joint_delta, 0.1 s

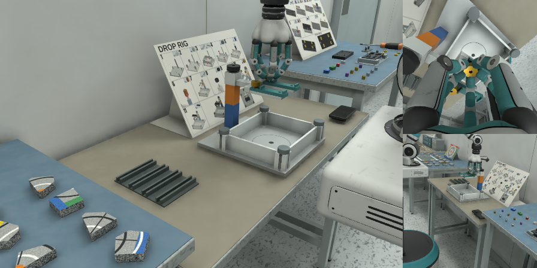R joints 29 17 109 0 54 168, 490 -242 205, 0 0 -100, -96 29 0, 20, tips 0 -17 147, 18 -5 146, 11 16 146, -10 15 146, -16 -4 146. Torso joints 626. Base. Camera 36 642 471, 56 -71 -42, -79 -62 0

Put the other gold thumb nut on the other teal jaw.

R501499501499501498485t499510495i489505494m492486491r504492496l512505494 B500500500
